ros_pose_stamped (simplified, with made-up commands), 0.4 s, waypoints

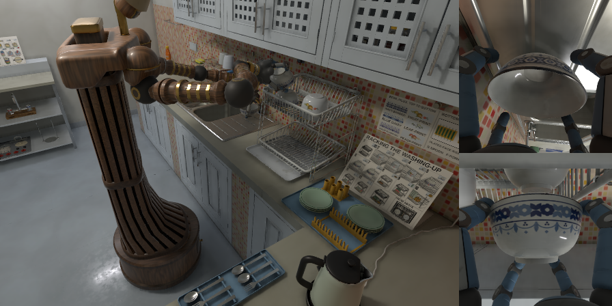R 812 -96 514, 93 25 -26, 0 73 68, 123, tips 0 -100 177, 100 5 178, 1 42 179, -39 5 179. L 865 490 56, -1 37 -93, -49 -81 -32, 164, tips 0 90 179, 93 0 179, 0 -93 179, -93 0 179. Base. Camera 78 -1462 980, 25 80 -54, 95 -31 0
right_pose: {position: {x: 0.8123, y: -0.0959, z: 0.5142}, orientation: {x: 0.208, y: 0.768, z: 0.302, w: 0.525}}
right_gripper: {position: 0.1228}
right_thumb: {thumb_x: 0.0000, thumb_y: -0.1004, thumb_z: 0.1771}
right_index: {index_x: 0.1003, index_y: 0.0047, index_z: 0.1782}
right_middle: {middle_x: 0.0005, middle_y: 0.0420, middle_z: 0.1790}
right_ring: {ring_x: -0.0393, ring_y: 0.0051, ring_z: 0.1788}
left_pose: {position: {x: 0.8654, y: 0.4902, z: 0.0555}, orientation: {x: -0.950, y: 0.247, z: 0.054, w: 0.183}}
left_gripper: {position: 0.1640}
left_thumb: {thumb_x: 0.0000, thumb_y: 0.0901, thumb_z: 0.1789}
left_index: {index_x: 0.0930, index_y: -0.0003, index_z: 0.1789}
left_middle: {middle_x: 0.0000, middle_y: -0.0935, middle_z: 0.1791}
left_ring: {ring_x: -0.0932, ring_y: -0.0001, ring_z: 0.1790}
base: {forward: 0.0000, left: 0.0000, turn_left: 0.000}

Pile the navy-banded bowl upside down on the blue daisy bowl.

right_pose: {position: {x: 0.8629, y: -0.0811, z: 0.4957}, orientation: {x: 0.212, y: 0.785, z: 0.291, w: 0.504}}
right_gripper: {position: 0.1085}
right_thumb: {thumb_x: 0.0010, thumb_y: -0.0676, thumb_z: 0.1801}
right_index: {index_x: 0.0672, index_y: 0.0065, index_z: 0.1812}
right_middle: {middle_x: 0.0044, middle_y: 0.0085, middle_z: 0.1621}
right_ring: {ring_x: -0.0123, ring_y: -0.0010, ring_z: 0.1668}
left_pose: {position: {x: 0.8662, y: 0.4953, z: 0.0449}, orientation: {x: -0.951, y: 0.252, z: 0.048, w: 0.174}}
left_gripper: {position: 0.1580}
left_thumb: {thumb_x: 0.0000, thumb_y: 0.0881, thumb_z: 0.1790}
left_index: {index_x: 0.0859, index_y: -0.0003, index_z: 0.1789}
left_middle: {middle_x: 0.0000, middle_y: -0.0876, middle_z: 0.1790}
left_ring: {ring_x: -0.0862, ring_y: -0.0001, ring_z: 0.1789}
base: {forward: 0.0004, left: 0.0003, turn_left: 0.000}
